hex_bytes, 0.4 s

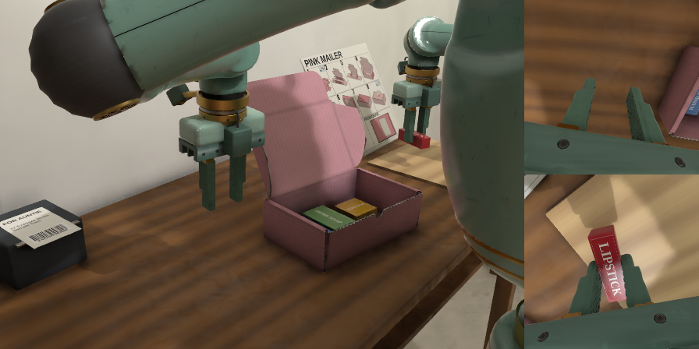R 334 383 1152, 0 100 1, 90 0 43, 23. L -57 328 713, -3 100 3, 78 1 62, 36. Base. Camera 463, 0 38 92, 100 0 0

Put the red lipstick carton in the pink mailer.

68C716711805818498D4F800800800800800800AC5800800800
